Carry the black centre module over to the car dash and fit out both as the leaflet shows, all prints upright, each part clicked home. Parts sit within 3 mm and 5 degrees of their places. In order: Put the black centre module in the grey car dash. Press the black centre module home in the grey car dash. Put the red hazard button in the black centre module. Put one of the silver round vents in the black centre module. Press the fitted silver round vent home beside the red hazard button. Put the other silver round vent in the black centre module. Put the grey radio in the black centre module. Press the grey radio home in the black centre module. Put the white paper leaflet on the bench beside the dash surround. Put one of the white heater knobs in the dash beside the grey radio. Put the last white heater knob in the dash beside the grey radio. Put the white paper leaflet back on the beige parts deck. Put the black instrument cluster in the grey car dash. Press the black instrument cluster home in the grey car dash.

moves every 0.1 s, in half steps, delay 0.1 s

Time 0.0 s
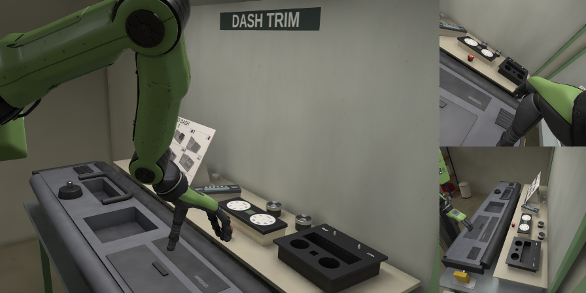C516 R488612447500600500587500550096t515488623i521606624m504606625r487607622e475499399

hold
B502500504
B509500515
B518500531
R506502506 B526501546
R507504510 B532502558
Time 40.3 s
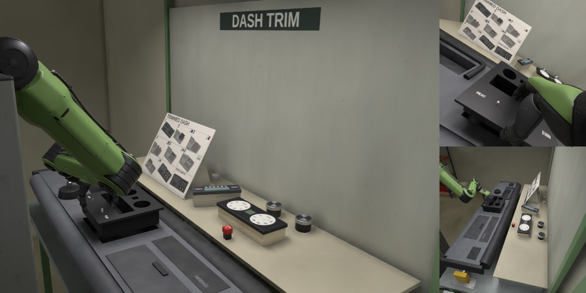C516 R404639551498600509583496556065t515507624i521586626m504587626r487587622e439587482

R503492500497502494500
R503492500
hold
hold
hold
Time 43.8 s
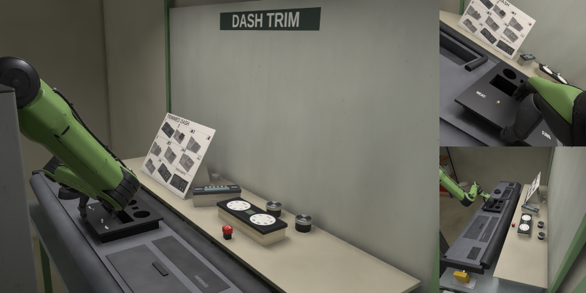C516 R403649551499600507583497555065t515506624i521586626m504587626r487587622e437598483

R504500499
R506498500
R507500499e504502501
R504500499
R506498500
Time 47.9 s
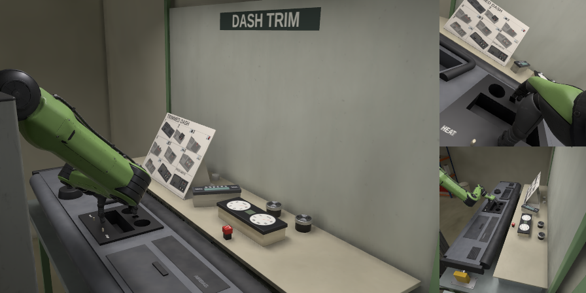C516 R417650559510599514583484553083t515497624i521596626m504596626r487597622e444596487

hold
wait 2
R500502500
R497502500
R497502500
hold
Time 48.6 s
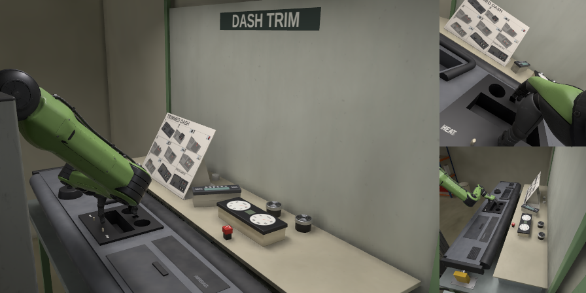C516 R417650559510599514583484554083t515497624i521596626m504596626r487597622e444596487

hold
Rt500502500
Rt500510500i500492499m500492499r501492499
Rt500512500i500489499m500489499r501489499
Rt500505500i500490500m500489500r500489500
Rt500505500m500495500
Rt500505500i500496500m500499500
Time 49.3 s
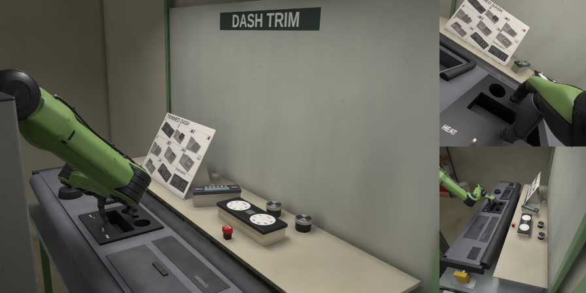C516 R417650559510599514583484554062t515507624i521585625m504585625r488585622e444596487

Rt501515499i500492499m500498499
Rt500504500i500498500m500498500
Rt500497500i500503500m500499500
R500502500
R500506500499500501500
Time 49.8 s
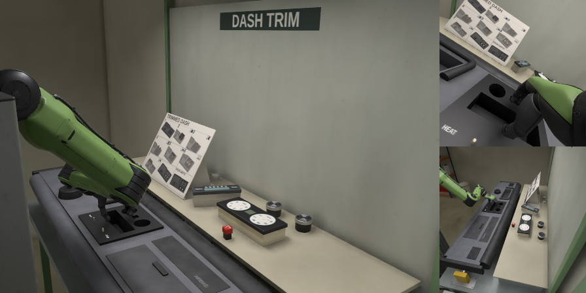C516 R417651559510599514583484554056t515512624i521583625m504583625r487584622e444596487

R500510500t500498500
R500510500
R500510500499500501500
R503514500499500501500
R506516500499500501500
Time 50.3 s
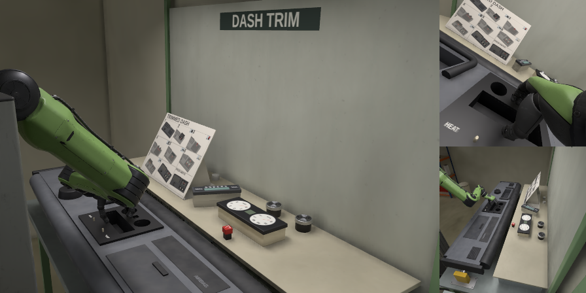C516 R416652558508599513583486554054t514514624i521584625m504583625r487584622e442597486

R508520500499500501500t501495501
R503502506t502492501
Rt503488502
R511500509500500497500t504484502
Rt505486501
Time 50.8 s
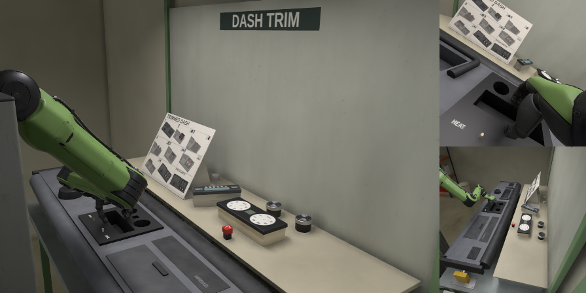C516 R414652559507599512583487554052t511516624i521584625m504583625r487584622e441598487

Rt506485501
Rt506484500
R510500502t506484500
R507490502t507483500e506480497
R507472502e506464497
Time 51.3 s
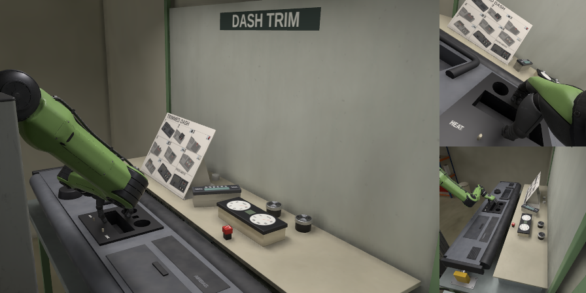C516 R414652559507599512583487554064t518504625i521584625m504583625r487584622e442597486

R508458500t501497500e506452500
R506458497t497508500e504458499
R501472499t496510500e503474500
Rt497508500
Rt498504500
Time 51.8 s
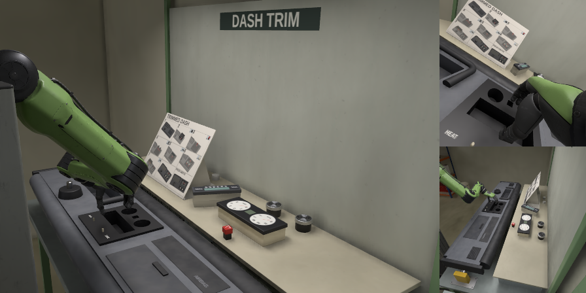C516 R415644559508599512583487554060t516508624i521584625m504583625r487584622e442588486

hold
R500498500
hold
Ri500501501
Rt500496500i499506501m500489496r500495499
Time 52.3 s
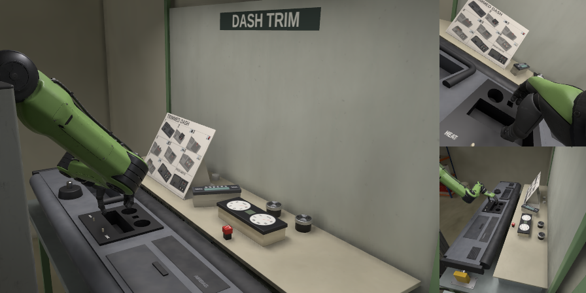C516 R415644559508599513583487554059t515510624i521584625m504583625r487584622e442589486

Rt500488501i497513501m500475484r501477490
Rt500482500i495518499m502463462r502458467
Rt500483498i495515497m502473457r502464451
Ri497508498m502488469r502482461
Rm500499488
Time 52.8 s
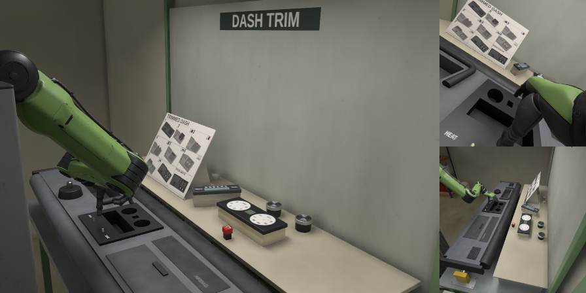C516 R415644559508599512583487554068t515491624i515604624m506544582r489540580e442588486

Ri500501500m500500496r501499493
Rr500501495
Rt500506501i500498501r500501496
R503498497504506501500t500515502i500489502
R507494496507512502500t500515501i500489502
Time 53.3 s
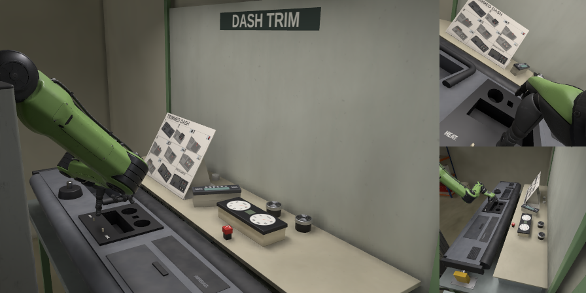C516 R416644559508599513584486553063t515495624i515602625m506544575r490540566e442588486

R513492496511518503500t500512500i500487500
R516490493513522504500t500510500i500489500
R519488490515526504500t500513500i500490500
R521486490518528505500t500507500i500488500
R520486492518528505500t500504500i500490500
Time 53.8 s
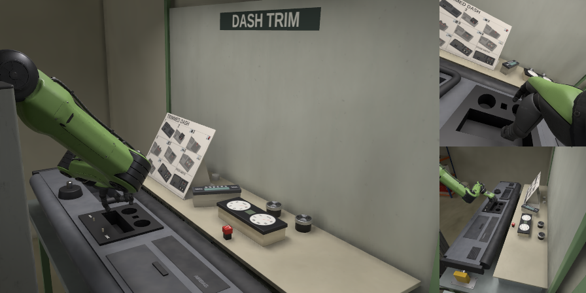C516 R420641558508597525593484532034t515514625i515582626m506544575r490540566e445587486

R517486492517526503500t500502500i500496500
R514490495514520503500i500498500
R511492495510514502500t500503500
R507496496506508500500t500504499i500493499m500500499
Rt500501500i500499500
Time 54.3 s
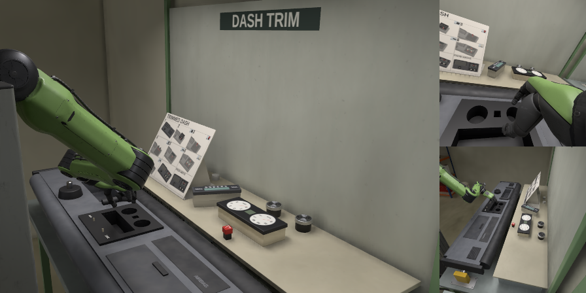C516 R423638556510594534598484515029t515517625i515577626m506544575r490540566e446586486

hold
R499498501500500500500t500499500
hold
R499500499 B503500496
B509500488
B517500478
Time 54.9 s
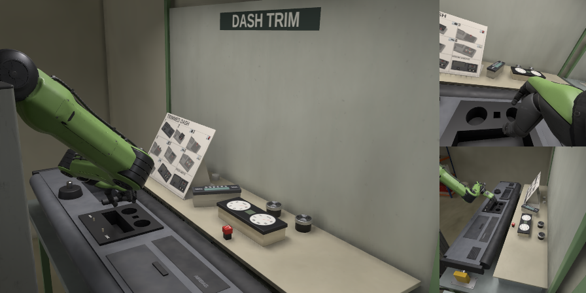C516 R424638556510593534598484513027t515517624i515576626m506544574r490540566e446586486

B525499468
R499502504 B532499458
B539498450
R501500501500502500500 B545498442
B550497435
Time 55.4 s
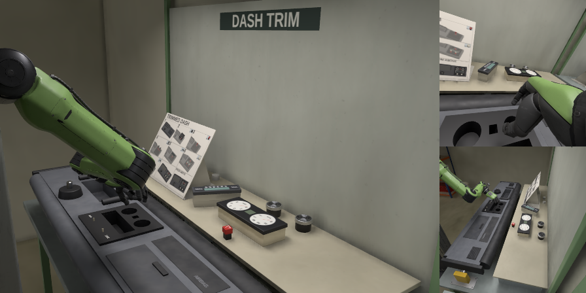C516 R434638560515593533599484501027t515517624i515576626m506544574r490540566e447586487

B554497429
R500502500 B558496425
B561496422
B562495420
B563495419
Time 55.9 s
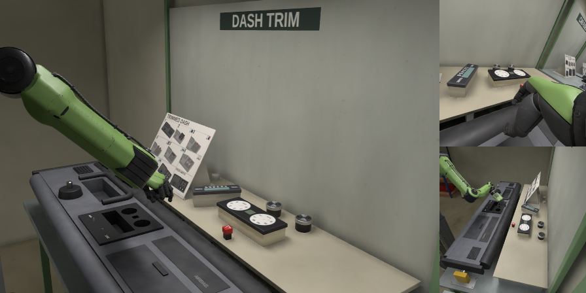C516 R455638563523593527595484474027t515517624i515576626m506544574r490540566e448586490

B562495420
B561495422
B558496425
B555496431
B551496435
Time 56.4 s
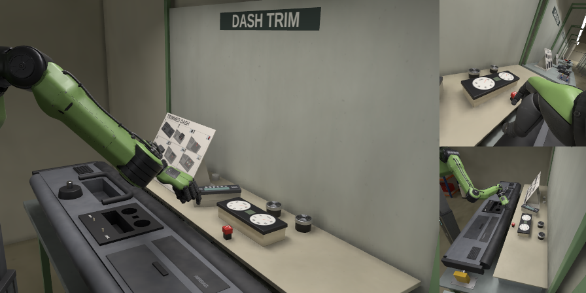C516 R481638560530593519582484445027t515517624i515576626m506544574r490540566e451586492

B545497442
B539498451
B533498459
B526498467
R500498500 B518499477
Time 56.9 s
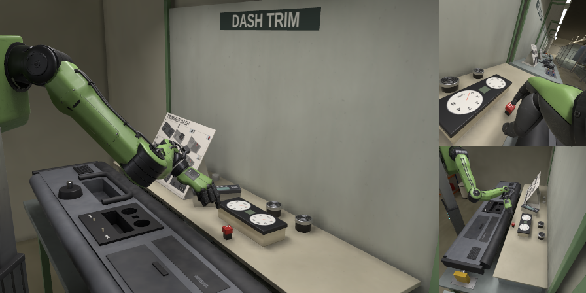C516 R496639553534593512569484430027t515517624i515576626m506544574r490540566e453586493

B510499488
R499498499
hold
hold
hold
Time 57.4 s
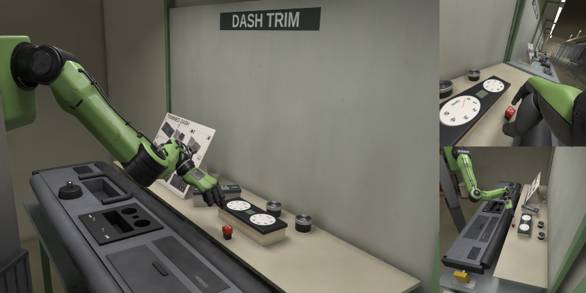C516 R498638553534593511567484428027t515517624i515576626m506544574r490540566e453586494

hold
hold
hold
hold
hold
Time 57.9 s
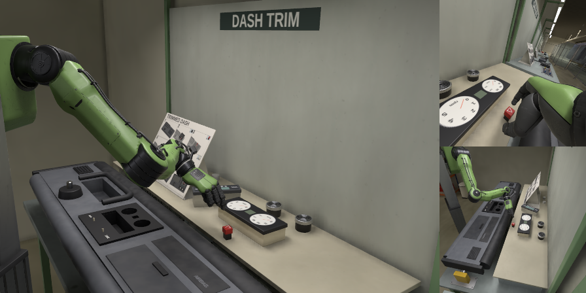C516 R498638552534593511567484427027t515517624i515576626m506544574r490540566e453586494

hold
R501502496503506497500
R502502490506512494500
R500504483510516493500
R502504479513520490500
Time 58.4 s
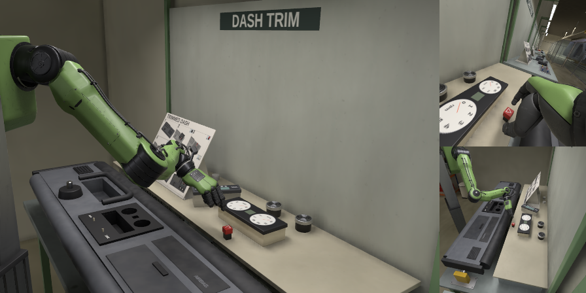C516 R499639550538592512561486422027t515517624i515576626m506544574r490540566e453586493

R503504477514524489500
R505506476514524489500
R503506477514522489500
R502504479511522489500
R500502483510518490500
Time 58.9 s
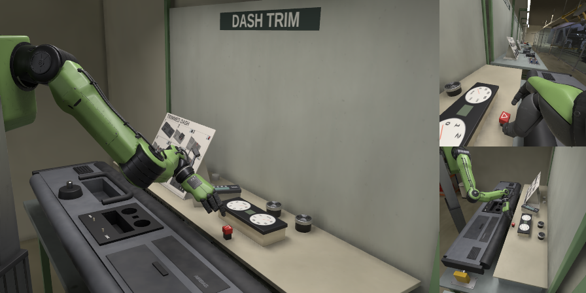C516 R500640544550585515542491410027t515517624i515576626m506544574r490540566e452586491

R502502487507514493500
R502502493506508494500
R501502496503504497500
R500500497501502499500
hold
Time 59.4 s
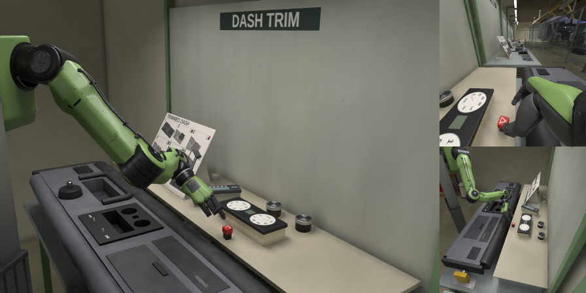C516 R501640542555583515535494406027t515517624i515576626m506544574r490540566e452586490

hold
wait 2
R507514499501498501500
R514530497501496504500
R520538497501496504500
R520540500503496506500
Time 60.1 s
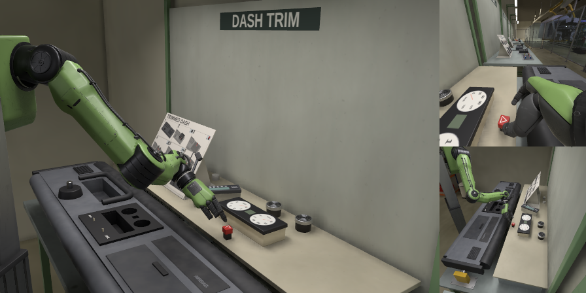C516 R502645542553583516536495407027t515517624i515576626m506544574r490540566e451587491

R518540505504494504500
R514536506504494504500
R510524504504496504500
R506516503
hold
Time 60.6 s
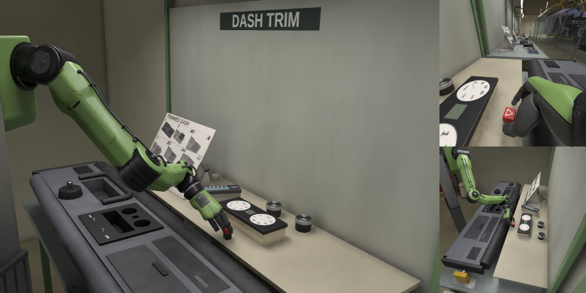C516 R506653543549585521540500408027t515517624i515576626m506544574r490540566e450589492

R500502500
hold
R500500500
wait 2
Rt500509500i500491500
Rt500512500i500488500
Rt500512500i500487500
Rt500509500i500494500
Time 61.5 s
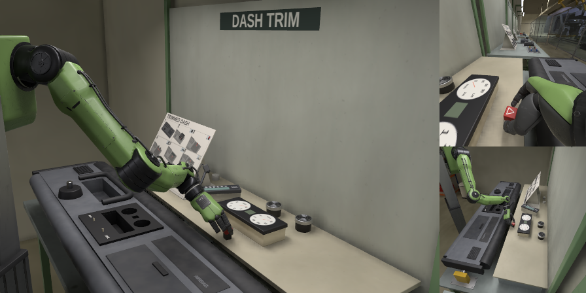C516 R507654543548585521540500408014t515526624i515567626m506544574r490540566e450589492

Rt500499500i500497499
Rt501506498i502490497m500500499r500500499
Rt502514495i503483494m500500497r500500497
Rt502521493i503481493
R499494501500494500500t502520494m500500497r500500497
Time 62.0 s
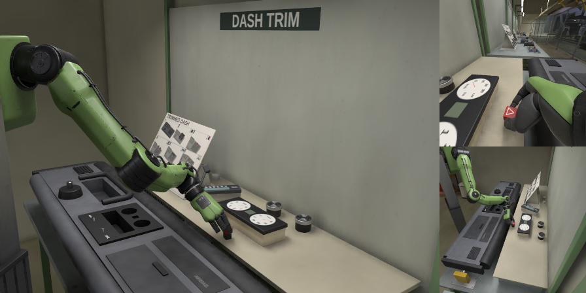C516 R507654543548585521540500408011t515527624i516563625m506544572r490540564e450589492

R500486503499488499500t502520494i503481494m500500497r500500497
R499478504499480499500m500500497
R496474510499472499500m500500497r500500497
R493472515497466500500
R490474521497464500500i501481493m500500497r500501497
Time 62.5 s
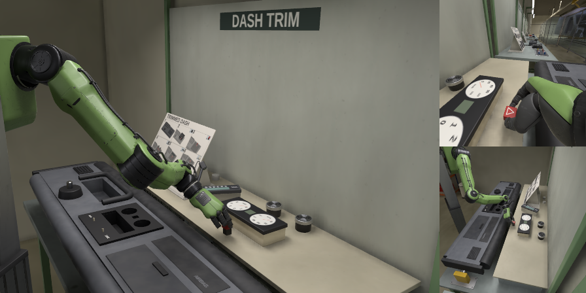C516 R506650545546585527553498415011t515528624i517563626m506544568r490540560e452584488

R485478525499464501500
R481480527499464501500t503520494m500500497r500501498
R480484528500462503500
R478488529500462503500m500501498r500501499
R474490531500462503500
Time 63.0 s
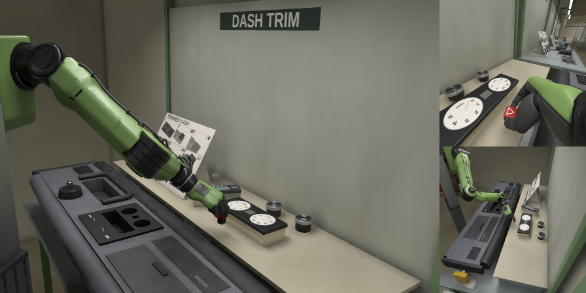C516 R502644552534586539578498438011t515528624i515563625m506544564r490542557e457575482

R473490532499464504500
R473492532499464504500
R471492531501462504500
R470494529500462506500
R470494529499464504500
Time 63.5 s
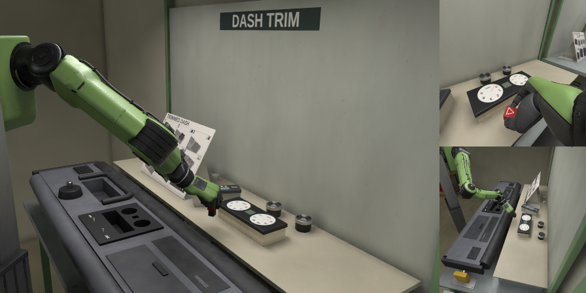C516 R493641561513587548596501471011t515528624i515563625m506545563r490542556e463565480

R470494529499464504500
R468494528499462504500
R467494526500462503500
R467494526500462503500
R467494524500464503500
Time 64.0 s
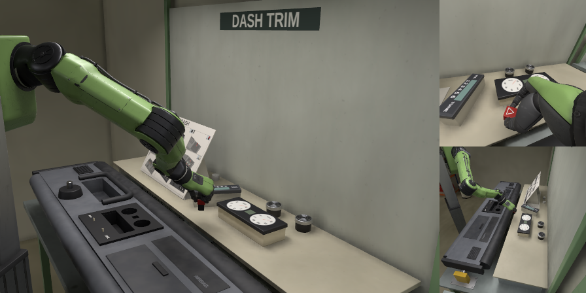C516 R484640569494587548600504505011t515528624i515563625m506545563r490542556e466559481

R466494522500464503500
R466494519500462503500
R466492519499462501500
R466492516500462500500
R466492516501464501500
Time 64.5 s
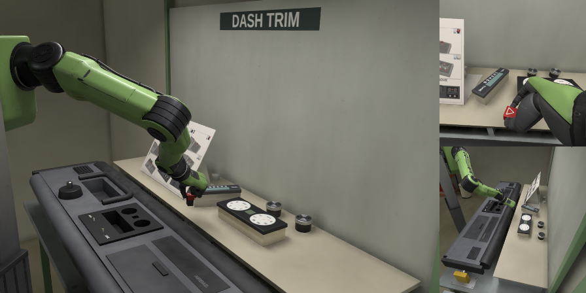C516 R475638574477587543592505539011t516528624i515563625m506545563r490542556e470552484

R466490514501464501500
R466490511501462501500
R473492507500470500500
R487496504500486500500t501520493r499501499
hold
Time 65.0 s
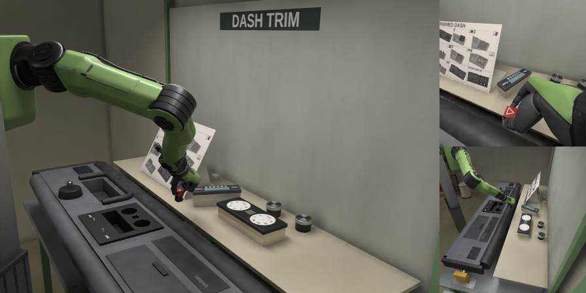C516 R466636577465587534576505565011t516528624i515563625m506545563r490542556e472547487

hold
hold
R486496503500484500500
R472490505500470500500
R465488507501464501500
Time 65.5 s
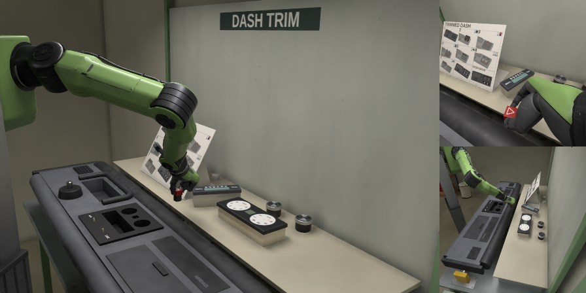C516 R464635577462587531571505571011t515528624i515563625m506545563r489543555e474545489

R465486507501462501500
R466486502503462500500
R466486499503462500500
R465486498500462500500
R466484497500462500500
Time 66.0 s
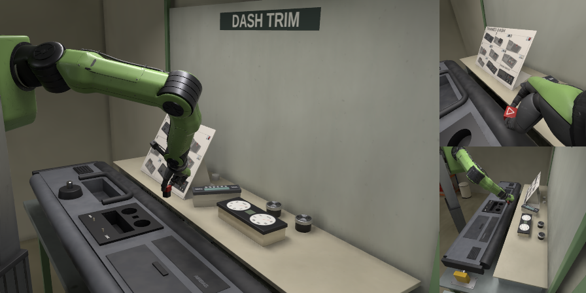C516 R454632577453586518542504590011t515528624i515563625m506545563r489543555e477538495

R466484497501464501500
R468484495501464501500
R468482492503462500500
R468482492503462500500
R469482491500462500500
